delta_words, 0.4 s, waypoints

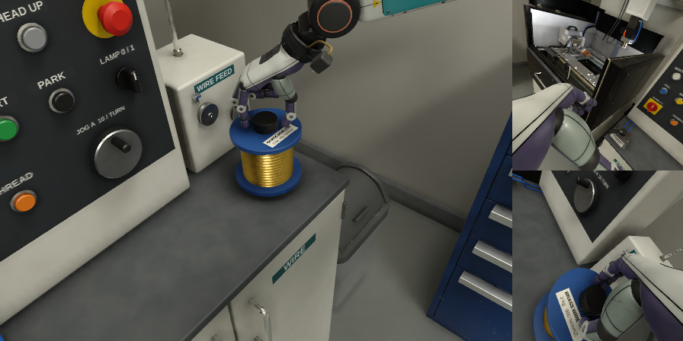R -13 409 585, 0 100 0, -99 0 17, 55, tips 15 13 122, 24 83 123, 6 83 123, -8 31 78, -18 32 70. L -118 200 -58, -20 59 78, 94 -11 32, 93, tips 15 10 122, 21 -103 119, 4 -105 123, -13 -106 119, -28 -102 98. Camera 550, -5 67 74, 100 7 0

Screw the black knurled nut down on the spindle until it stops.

R left 1 up 1 tipaway 0 close 14t500507500i500491500m500492500r500500499l500500500 L right 0
